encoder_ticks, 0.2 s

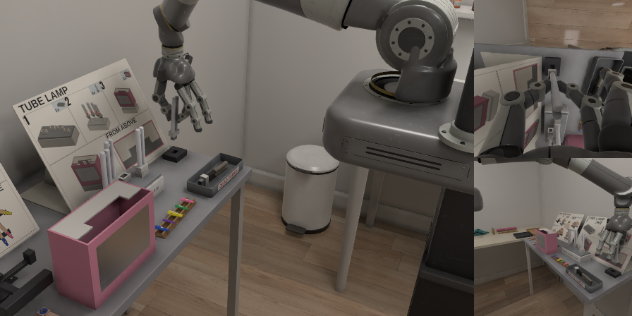R joints -1 75 -43 65 33 68 116, 702 -251 140, 0 0 -100, -100 1 0, 4, tips 0 -14 175, 30 95 176, 0 14 178, -30 95 176. Torso joints 930. Camera -40 930 765, 36 -80 -48, -90 -43 4
2039,2906,1558,2787,2419,2821,3362,4,0,-14,175,30,95,176,0,14,178,-30,95,176,930

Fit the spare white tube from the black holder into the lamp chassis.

2034,2885,1547,2786,2389,2856,3357,0,0,-3,171,30,96,176,0,-4,170,-30,95,176,930
